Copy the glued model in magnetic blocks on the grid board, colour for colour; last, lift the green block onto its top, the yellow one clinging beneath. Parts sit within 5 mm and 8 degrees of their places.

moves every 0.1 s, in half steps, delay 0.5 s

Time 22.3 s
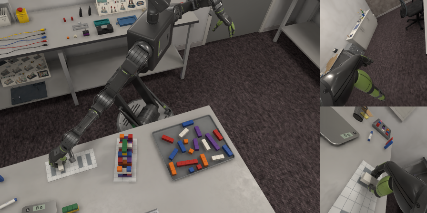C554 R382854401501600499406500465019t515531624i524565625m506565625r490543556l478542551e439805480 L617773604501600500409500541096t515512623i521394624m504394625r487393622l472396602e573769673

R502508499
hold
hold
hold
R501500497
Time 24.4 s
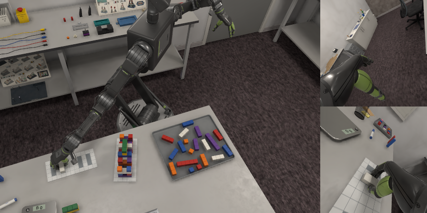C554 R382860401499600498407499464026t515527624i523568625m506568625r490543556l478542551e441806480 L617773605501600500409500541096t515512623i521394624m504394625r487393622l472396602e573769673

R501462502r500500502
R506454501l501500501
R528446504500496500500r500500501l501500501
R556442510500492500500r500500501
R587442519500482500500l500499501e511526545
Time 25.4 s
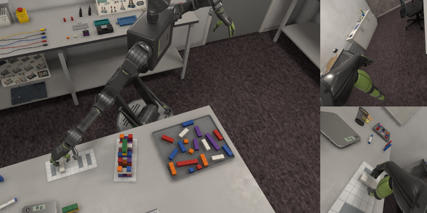C554 R388847402499600498408498461036t515522624i523572625m506572625r490540566l479540559e441809484 L617773604501600500409500541096t515512623i521394624m504394625r487393622l472396602e573769673

R621440524503436498500
R621440524501436497500
R621442524501438497500
R623444525502438499500
R628460525502438499500
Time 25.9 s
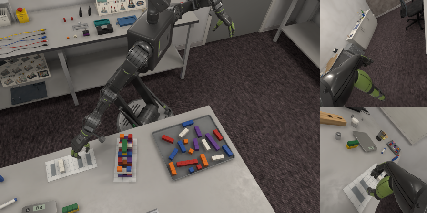C554 R418831409499600497430497429036t515522624i523572625m506572625r490540566l478539559e443814498 L617773605501600500409500541096t515512623i521394624m504394625r487393622l472396602e573769673

R631478525502436499500
R632490527502436499500
R634498528502436499500
R633514526502438499500
R629530526502438499500
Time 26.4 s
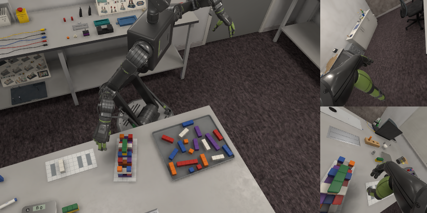C554 R450815416500600497480497402036t515522624i523572625m506572625r490540566l478539559e440812500 L617773605501600500409500541096t515512623i521394624m504394625r487393622l472396602e573769673

R627542527501438497500
R626546526501438497500
R626548526501438497500
R626548526502436499500
R626548526502438499500
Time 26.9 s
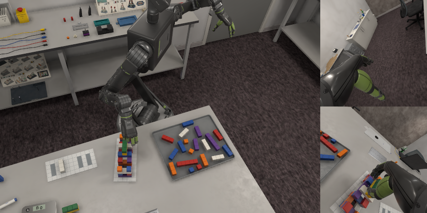C554 R485813423500600498537498407036t515522624i523572625m506572625r490540566l478539559e441812494 L617773605501600500409500541096t515512623i521394624m504394625r487393622l472396602e573769673

R625548524501438497500
R626548526501438497500
R624548527499440498500
R624548527499446498500
R623548525501454497500e598506465
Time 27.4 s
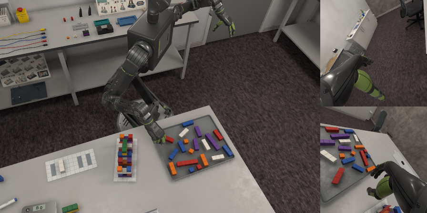C554 R519825431500600499582500442036t515522624i523572625m506572625r490540566l478539559e447813485 L618773605501600500409500541096t515512623i521394624m504394625r487393622l472396602e573769673

R618546524501466497500e602510482
R606542524499478498500e594510496
R576538517499490498500
R546532509
R519518505
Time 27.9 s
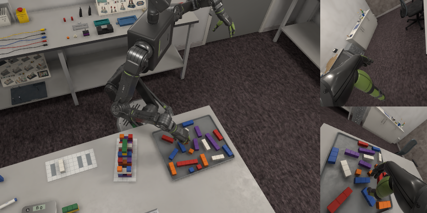C554 R549837437500600499599500489036t515522624i523572625m506572625r490540566l478539559e464812469 L618773604500600500409500541096t515512623i521394624m504394625r487393622l472396602e573769673

R504506500499500498500
R499500498
hold
hold
hold
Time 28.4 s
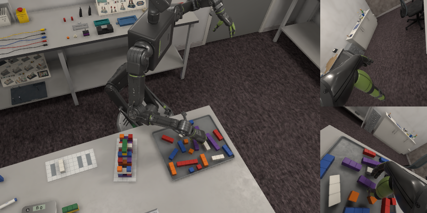C554 R576849443500600500599500511036t515522624i523572625m506572625r490540566l478539559e485814468 L618773605500600500409500541096t515512623i521394624m504394625r487393622l472396602e573769673

R496498500
R494496499
R494496499
hold
hold
hold
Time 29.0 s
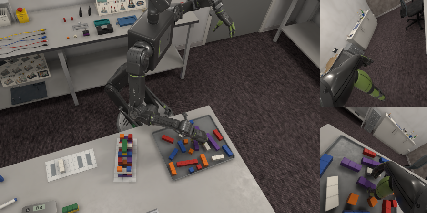C554 R577850443500600499599500511036t515522624i523572625m506572625r490540566l478539559e486815468 L618773605500600500409500542096t515512623i521394624m504394625r487393622l472396602e573769673

R497518499
R499538498
R497540499502500499500
R497528499
R497514499
R498504501
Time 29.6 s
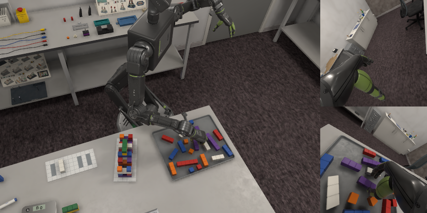C554 R576850442501600499599500511036t515522624i523572625m506572625r490540566l478539559e485815468 L618773605500600500409500541096t515512623i521394624m504394625r487393622l472396602e573769673

hold
hold
Rt500505500i500496500m500495500
hold
Ri500496500m500495500
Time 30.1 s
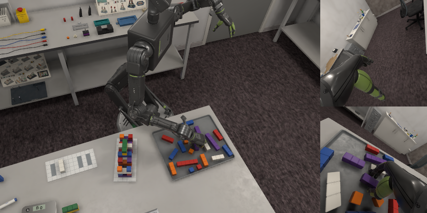C554 R576858442501600500599499511036t515522624i523572625m506572625r490540566l478539559e485816470 L618773604500600500409500541096t515512623i521394624m504394625r487393622l472396602e573769673

Rt500504500i500496500m500495500
Rt500504500i500496500m500495500
Rt500504500i500495500m500495500
Rt500499500i500495500m500501500
Rt501511497i500496499m500495498r500500499
Rt502524492i499492497m500489495r500500497l501500498
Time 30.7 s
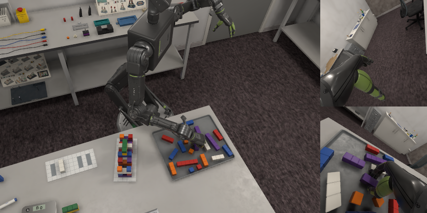C554 R576858442501600500599499511026t515526624i523568625m506567625r490540566l478539559e485816470 L618773605500600500409500541096t515512623i521394624m504394625r487393622l472396602e573769673

Rt504532487i498487495m499485493
R499496498t503530488i498486495r500500497l501501497
R499486498i498485495m499484493r500500497
R498472501r500500497l501500498
R498460501r500500497l500500498
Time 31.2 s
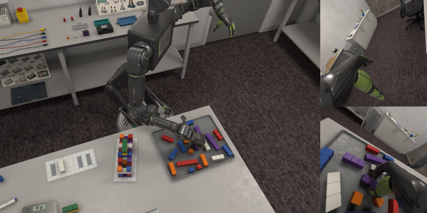C554 R576858442501600500599499511021t515528624i524564626m506564625r490540566l478539559e485816470 L618773605500600500409500541096t515512623i521394624m504394625r487393622l472396602e573769673

R493454500
R475446494500502500500r500501497l500500498
R452440490500506500500
R418440482500516500500r500501498l500501498e432492497
R391444476500526500500e410494511
